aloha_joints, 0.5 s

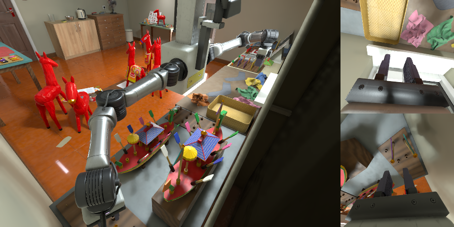R joints 83 94 -81 56 -93 93 -15, 274 -839 1023, -5 -2 -100, -39 -92 4, 29. L joints 112 70 -86 123 111 -106 57, 380 331 1170, 0 0 -100, 0 100 0, 34. Torso joints 323. Base. Camera 509 -897 1552, -44 65 -62, 81 59 4
[1.961, 1.214, -1.507, 2.155, 1.932, -1.853, 1.000, 0.36, 1.448, 1.639, -1.413, 0.974, -1.630, 1.628, -0.266, 0.30, 0.323, 0.000, 0.000, 0.000]

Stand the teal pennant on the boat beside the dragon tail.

[1.961, 1.214, -1.507, 2.154, 1.932, -1.853, 0.999, 0.36, 1.413, 1.554, -1.411, 0.719, -1.656, 1.512, -0.742, 0.30, 0.323, 0.000, 0.000, 0.000]
